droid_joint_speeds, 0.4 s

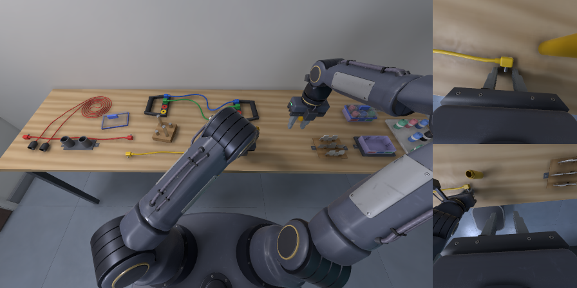R joints 18 23 17 93 -29 66 11, 472 -294 263, 0 1 -100, 0 -100 -1, 36. L joints -51 81 -27 77 6 30 43, 499 -108 17, 22 3 -98, 10 -99 0, 32. Torso joints 584. Base. Camera 44 -1 785, 55 1 -84, 1 -100 0

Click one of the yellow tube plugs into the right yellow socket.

[0.00, 0.00, 0.00, 0.00, 0.00, 0.00, 0.00, 0.67, 0.00, 0.01, 0.00, -0.01, 0.00, 0.01, 0.00, 1.00, 0.000, 0.000, 0.000, 0.000]
